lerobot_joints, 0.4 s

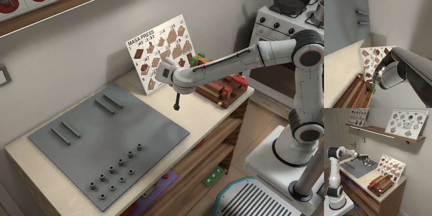R joints -39 12 107 -90 70 24, 618 166 199, 21 -76 -62, 96 27 -1, 4, tips 23 48 176, 24 83 178, 9 64 89, -14 61 80, -31 59 72. Torso joints 480. Base. Camera -102 957 1070, 51 -49 -71, -69 -72 1
{"j1.pos": -39.3, "j2.pos": 12.2, "j3.pos": 107.1, "j4.pos": -89.8, "j5.pos": 70.3, "j6.pos": 24.5, "grip.pos": 3, "thumb_x.pos": 23.1, "thumb_y.pos": 47.5, "thumb_z.pos": 176.1, "index_x.pos": 23.8, "index_y.pos": 82.8, "index_z.pos": 178.1, "middle_x.pos": 9.4, "middle_y.pos": 63.7, "middle_z.pos": 89.4, "ring_x.pos": -14.3, "ring_y.pos": 60.9, "ring_z.pos": 79.5, "little_x.pos": -31.0, "little_y.pos": 58.9, "little_z.pos": 72.3, "t1.pos": 480.0, "forward.pos": 0.0, "left.pos": 0.0, "turn_left.pos": 0.0}

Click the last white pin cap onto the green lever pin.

{"j1.pos": -39.2, "j2.pos": 11.9, "j3.pos": 106.9, "j4.pos": -89.7, "j5.pos": 70.4, "j6.pos": 24.0, "grip.pos": 0, "thumb_x.pos": 25.0, "thumb_y.pos": 68.6, "thumb_z.pos": 169.1, "index_x.pos": 26.6, "index_y.pos": 61.8, "index_z.pos": 170.1, "middle_x.pos": 9.4, "middle_y.pos": 63.7, "middle_z.pos": 89.2, "ring_x.pos": -14.5, "ring_y.pos": 61.3, "ring_z.pos": 78.9, "little_x.pos": -30.3, "little_y.pos": 58.9, "little_z.pos": 72.4, "t1.pos": 468.8, "forward.pos": -0.1, "left.pos": 0.0, "turn_left.pos": 0.0}
